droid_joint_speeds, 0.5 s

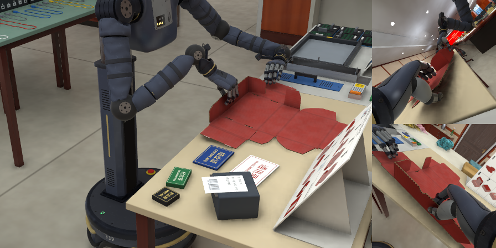R joints 14 18 -43 128 8 -84 41, 416 -11 870, 2 21 -98, 96 26 8, 0, tips 18 40 124, 21 53 126, 5 49 122, -11 44 120, -28 50 109. L joints 13 45 -15 73 130 -80 -106, 472 270 841, 20 -67 -71, -2 72 -69, 50, tips 15 -14 124, 21 -79 125, 4 -79 125, -12 -80 122, -28 -82 109. Torso joints 700. Base. Camera 1098 -1535 1624, -44 77 -46, 87 50 1

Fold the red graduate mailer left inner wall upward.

[0.03, -0.03, -0.07, -0.05, -0.08, -0.07, -0.02, 1.00, -0.003, 0.000, -0.001, 0.000, 0.000, 0.000, 0.000, 0.004, 0.002, 0.000, -0.002, -0.001, 0.000, 0.000, 0.000, 0.04, -0.02, -0.01, -0.06, 0.03, -0.07, 0.00, 0.47, 0.000, 0.000, 0.000, 0.000, 0.000, 0.000, 0.000, 0.000, 0.000, 0.000, 0.000, 0.000, 0.000, 0.000, 0.000, 0.000, 0.000, 0.000, 0.000]
